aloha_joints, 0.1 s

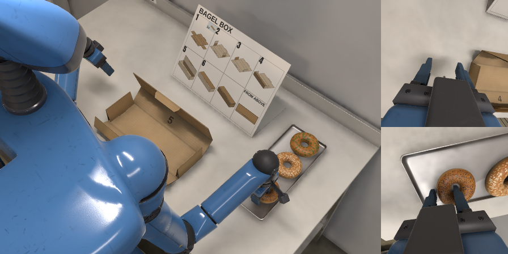R joints 10 9 101 1 -104 -100, 501 -287 27, 10 0 -99, 99 0 10, 44. L joints 36 13 109 17 -105 -30, 492 439 108, 38 -7 -92, -3 -100 6, 60. Torso joints 681. Base. Camera -171 -586 1356, 44 39 -81, 67 -74 0
[0.626, 0.223, 1.897, 0.291, -1.833, -0.531, 0.64, 0.180, 0.161, 1.763, 0.022, -1.822, -1.739, 0.46, 0.681, 0.000, 0.000, 0.000]

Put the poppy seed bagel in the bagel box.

[0.624, 0.225, 1.896, 0.289, -1.833, -0.530, 0.64, 0.175, 0.167, 1.763, 0.019, -1.841, -1.733, 0.47, 0.681, 0.000, 0.000, 0.000]
